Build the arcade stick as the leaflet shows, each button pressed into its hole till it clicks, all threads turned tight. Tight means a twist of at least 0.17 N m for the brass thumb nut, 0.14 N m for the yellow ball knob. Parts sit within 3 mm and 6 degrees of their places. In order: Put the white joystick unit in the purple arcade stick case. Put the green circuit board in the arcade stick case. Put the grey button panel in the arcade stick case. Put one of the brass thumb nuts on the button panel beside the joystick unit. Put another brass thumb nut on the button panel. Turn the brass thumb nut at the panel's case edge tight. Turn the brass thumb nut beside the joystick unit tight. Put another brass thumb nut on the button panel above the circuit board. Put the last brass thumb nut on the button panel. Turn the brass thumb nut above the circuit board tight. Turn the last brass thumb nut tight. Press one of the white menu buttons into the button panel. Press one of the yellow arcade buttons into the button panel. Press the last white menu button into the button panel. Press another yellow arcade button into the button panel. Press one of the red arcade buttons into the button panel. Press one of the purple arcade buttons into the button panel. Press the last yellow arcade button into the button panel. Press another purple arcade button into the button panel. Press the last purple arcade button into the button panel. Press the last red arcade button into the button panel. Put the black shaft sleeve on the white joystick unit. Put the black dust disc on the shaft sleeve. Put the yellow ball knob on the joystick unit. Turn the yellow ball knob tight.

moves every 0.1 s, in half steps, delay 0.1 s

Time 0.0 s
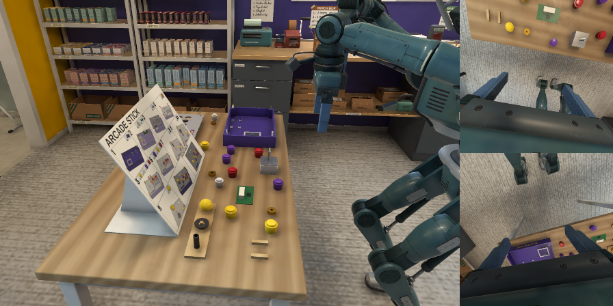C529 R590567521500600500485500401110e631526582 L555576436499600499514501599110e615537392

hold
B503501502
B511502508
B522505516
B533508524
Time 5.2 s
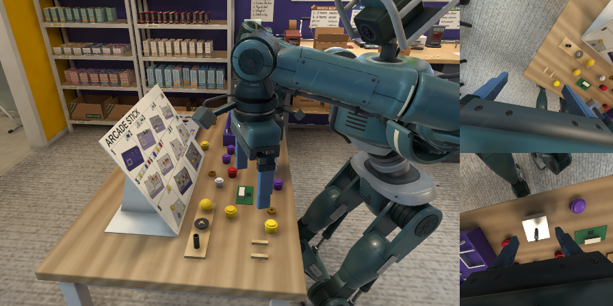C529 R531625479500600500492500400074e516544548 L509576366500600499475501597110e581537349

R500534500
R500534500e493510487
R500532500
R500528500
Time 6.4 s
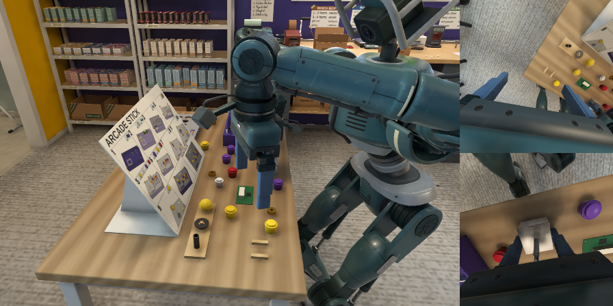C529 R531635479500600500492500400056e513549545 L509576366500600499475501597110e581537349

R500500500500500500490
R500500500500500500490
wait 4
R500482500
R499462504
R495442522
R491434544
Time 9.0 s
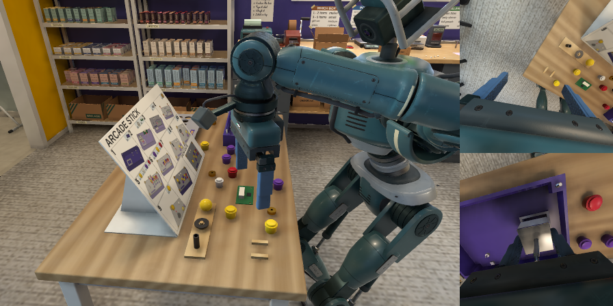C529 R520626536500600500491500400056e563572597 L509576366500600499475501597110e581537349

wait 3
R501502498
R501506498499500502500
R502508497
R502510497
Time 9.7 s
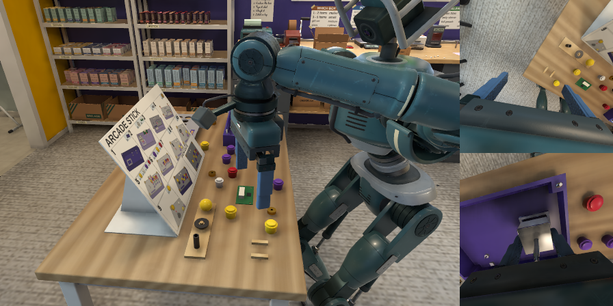C529 R521627535500600500491500400056e563572597 L509576366500600499475501597110e581537349

R500510497
R498510499
R500510500
R502510501
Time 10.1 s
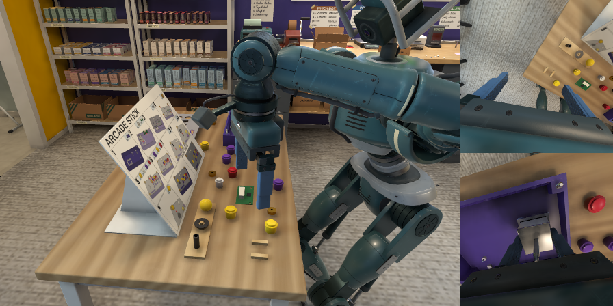C529 R521630535499600500491500400056e563572597 L509576366500600499475501597110e581537349

R500510500
R500512500
R500510500
R500510500
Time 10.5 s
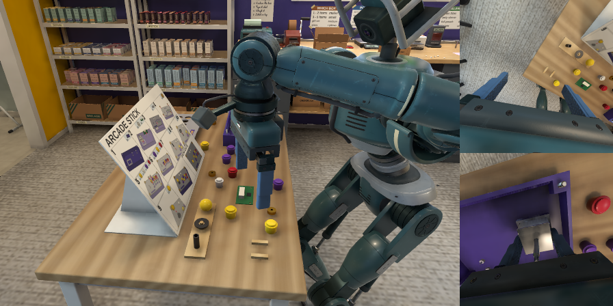C529 R521632535499600500491500400056e563572597 L509576366500600499475501597110e581537349

R500508500
hold
hold
R500502500502500501510
R500500500
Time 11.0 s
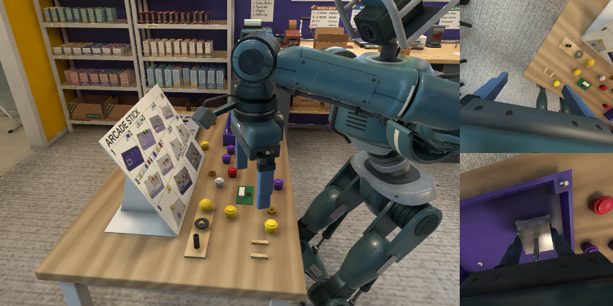C529 R521633535500600500491500400056e563572597 L509576366500600499475501597110e581537349

hold
hold
hold
R500480500
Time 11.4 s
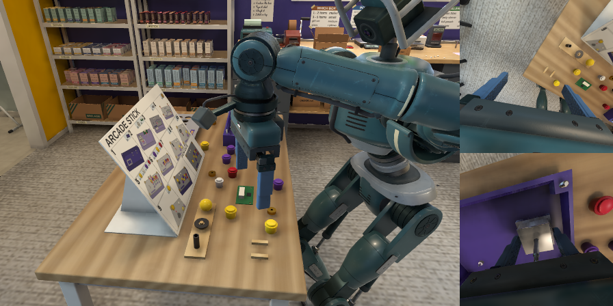C529 R521633535499600500491500400066e562572597 L509576366500600499475501597110e581537349

R500458500
R500434500
R499420494
R496426469
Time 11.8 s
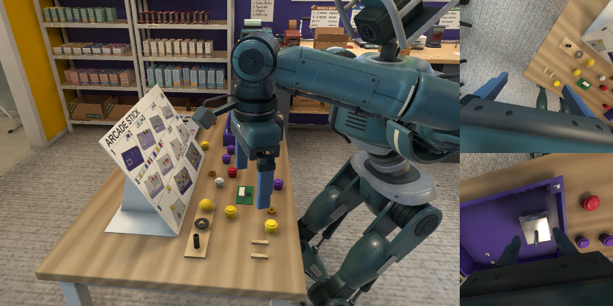C529 R521622535499600500491500400066e563572597 L509576366500600499475501597110e581537349

R490444441498500499494
R486468418
R486488402
R486498398
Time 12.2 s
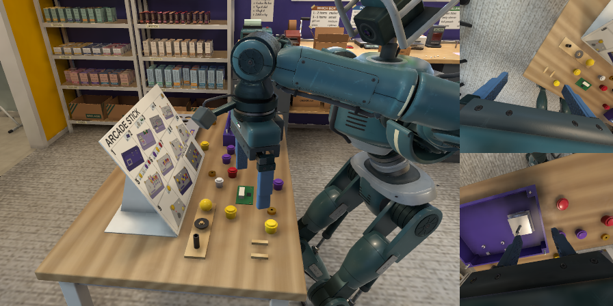C529 R519612521499600500491500400060e551562592 L509576366500600499475501597110e581537349

R485500396
R485500396
R485500396e426458406
R485500396e436462401
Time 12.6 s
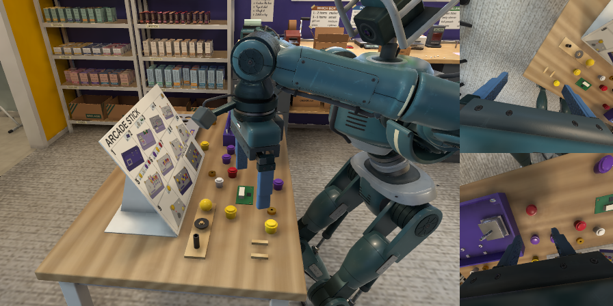C529 R515612496499600500491500400060e527548570 L509576366500600499475501597110e581537349

R484502398e444472400
R484502398
R485504396
R485506396
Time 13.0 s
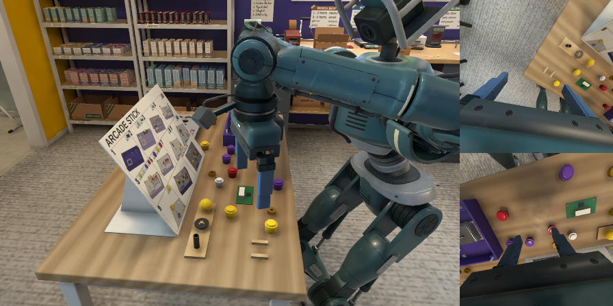C529 R512612474499600500491500400060e516544548 L509576366500600499475501597110e581537349

R484512398
R484522401e480508400
R485534406e484514404
R487548423498502499500e488526419
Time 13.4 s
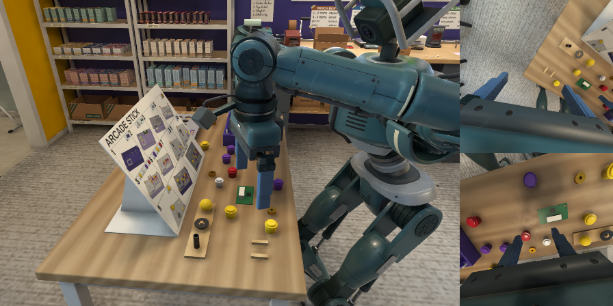C529 R509615455500600500491500400060e512545531 L509576366500600499475501597110e581537349

R489556443
R492552468
R496542486
R498526496
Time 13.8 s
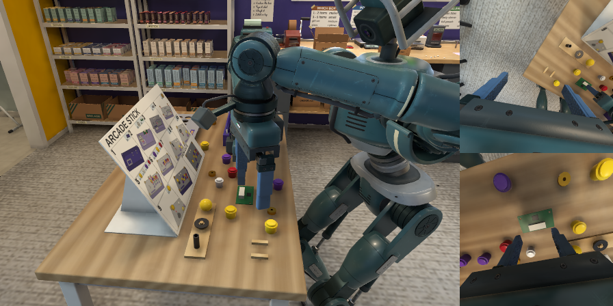C529 R507627445500600500490500400060e509552517 L509576366500600499475501597110e581537349

R498512499
hold
R499502502
hold
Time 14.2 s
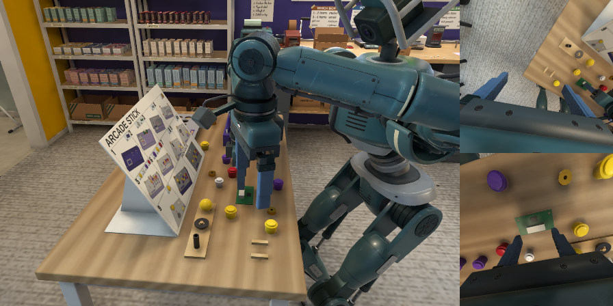C529 R507629445500600500490500400060e509553516 L509576366500600499475501597110e581537349

hold
hold
R500514500
R501528498
R503534500
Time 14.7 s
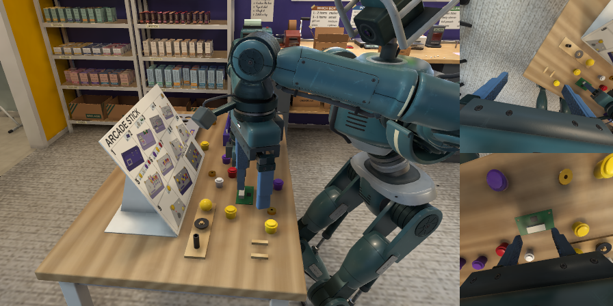C529 R507631445500600500490500400060e509554516 L509576366500600499475501597110e581537349

R500532500
R500532500500498500500
R500528500
R500516500
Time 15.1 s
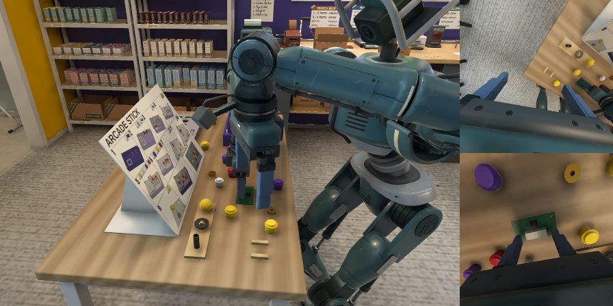C529 R507638445500600500491500400060e508558515 L509576366500600499475501597110e581537349

hold
hold
R500500500500500500460
R500500500500500500460
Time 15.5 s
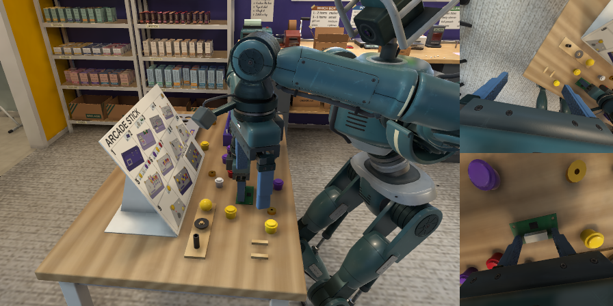C529 R507639445500600500491500400055e508558515 L509576366500600499475501597110e581537349

R500500500500500500460
R500500500500500500460
R500500500500500500490
R500500500500500500490
R500500500500500500490
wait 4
R500480500 L517512495500496500500
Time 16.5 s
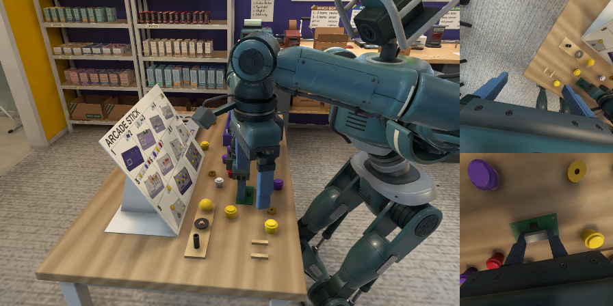C529 R507639445500600500491500400043e508558515 L509576366500600499475501597110e581537349

R501458506 L535524492500492500500
R501438528 L556538483500486500500
R499434556 L572548480500482500500
R497446582e511462583 L582556480500482500500
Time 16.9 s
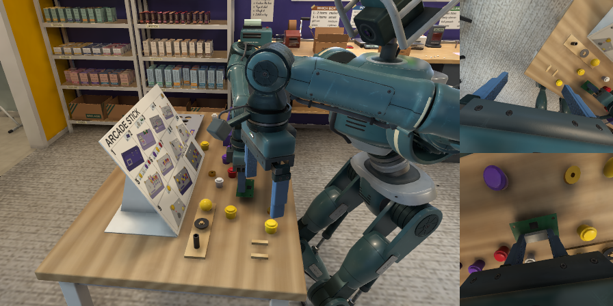C529 R507631447500600500491500400043e509554519 L516581364500600499469501595110e587541345

R496462599e517470598 L586558478500482500500
R497478607e522484604 L586558478501480498500
R496488612 L586558478501480498500
R496496612 L584558477500480500500
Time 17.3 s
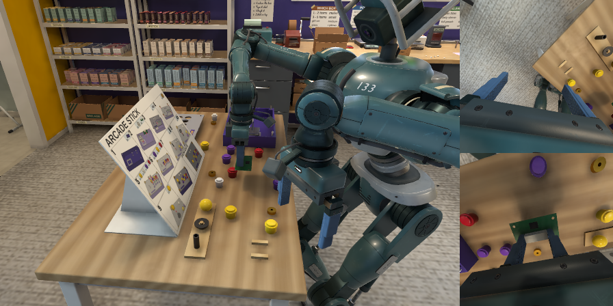C529 R507622470500600499491499400043e514548545 L536595359500600499454501589110e610554336

R498498613 L584560477500480500500
R498500613 L583558479501480498500
R496500612e559516597 L577554479501482498500
R496502612e566518590 L562542483498486499500
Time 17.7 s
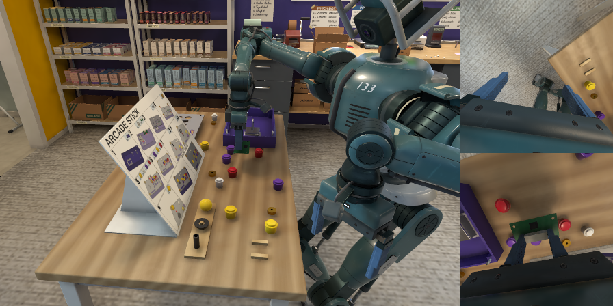C529 R506621494500600499491499400043e525551568 L554607354499600500441500581110e628569335

R496500612502500501500 L544530489498490499500
R495500613 L522516495
R495500613 L507504498
R495502613
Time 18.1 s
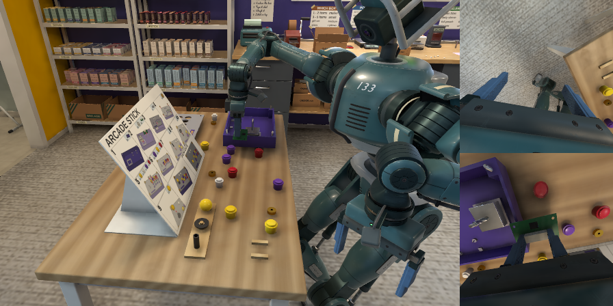C529 R506621518500600499491499400043e542559587 L562613352499600499436500577110e634574337

R495500613503500500500
R496500612
R495500613
R497500614
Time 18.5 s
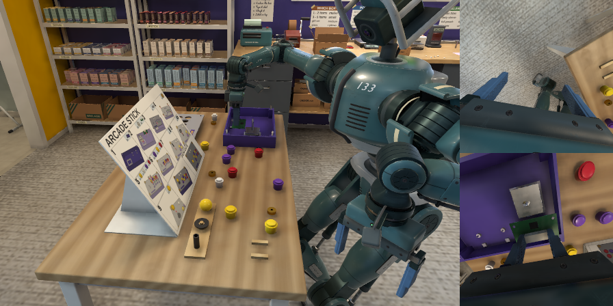C529 R505621541500600499491499400043e560570596 L562613352500600499436501577110e634574337

R497502614
R496512606e555536511
R497524592e539530505
R497534556e522518502
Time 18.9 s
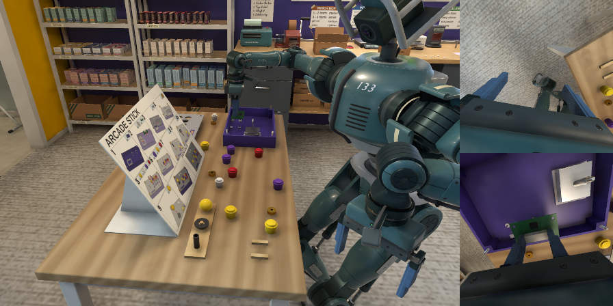C529 R504623564500600499491499400043e572577599 L562613352500600499436501577110e634574337

R498538522
R498528503
R500514500
R500504500
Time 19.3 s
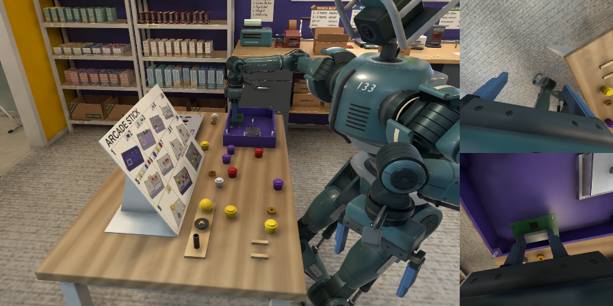C529 R504630569500600500491500400043e573578599 L562613352500600499436501577110e634574337

hold
hold
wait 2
R497502500
R496506499
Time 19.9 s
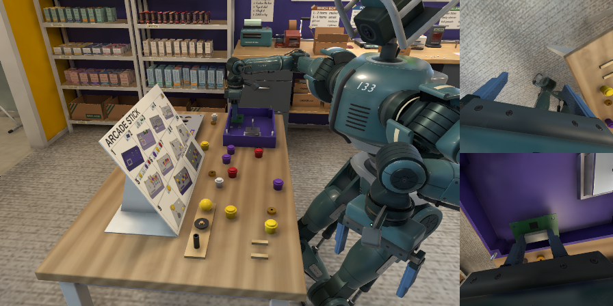C529 R504630569500600500491500400043e573578599 L562613352500600499436501577110e634574337

R494508501
R494508501
R494508501
R497510500
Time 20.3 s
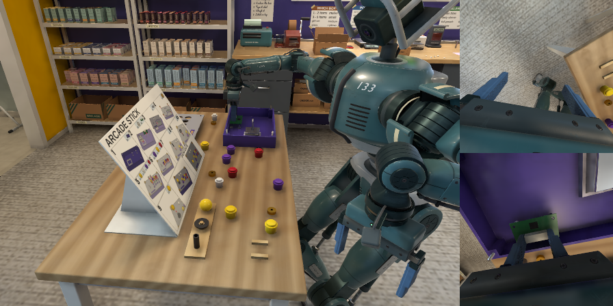C529 R503632569500600500491500400043e571577599 L562613352500600499436501577110e634574337

R497510500
R499510502
R500510500
R500510500
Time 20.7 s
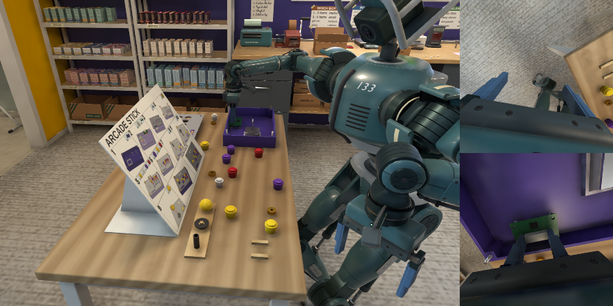C529 R502634569500600500491500400043e571577599 L562613352500600499436501577110e634574337

R500510500
R500510500
R500508500
R500504500
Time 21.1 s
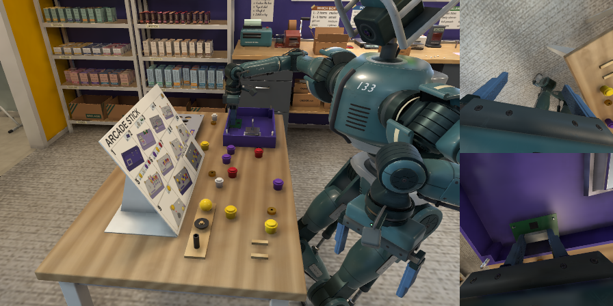C529 R502636569500600500491500400043e571577599 L562613352500600499436501577110e634574337

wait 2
R500502500500500500510
R500500500
hold
R500498500
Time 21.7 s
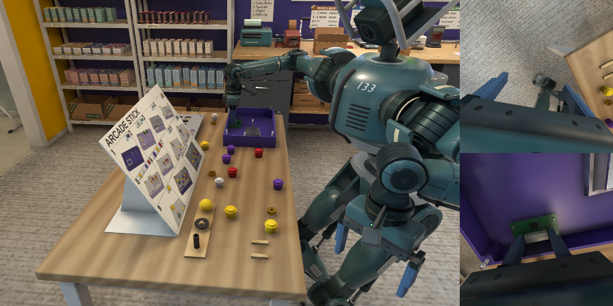C529 R502636569500600499491499400053e571577599 L562613352500600499436501577110e634574337

hold
hold
R500482500
R500462500
R500444497492504497500
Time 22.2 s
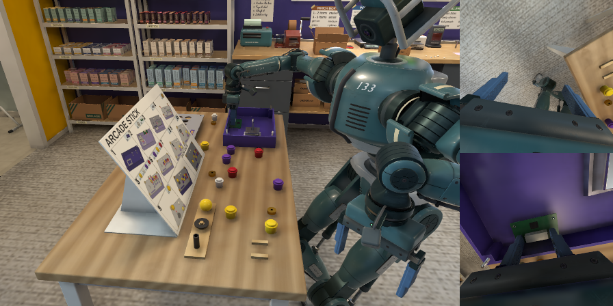C529 R502633569500600500491500400053e571577599 L562613352500600499436501577110e634574337

R498436496486510492477
R489442491476518486500
R478452485466522481500
R462462483462524480500
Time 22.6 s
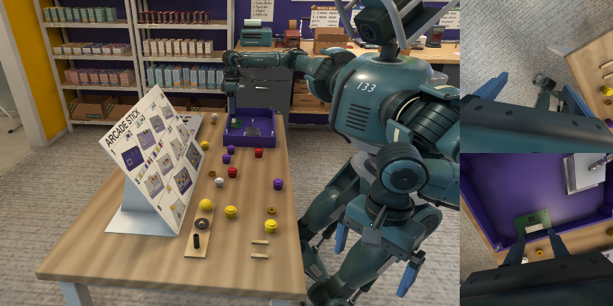C529 R501621568507599485481487403038e567574598 L562613352500600499436501577110e634574337

R445466482462526480500
R428472479464526482500
R416478477464524482500e413450462
R413484478466522481500e410458452
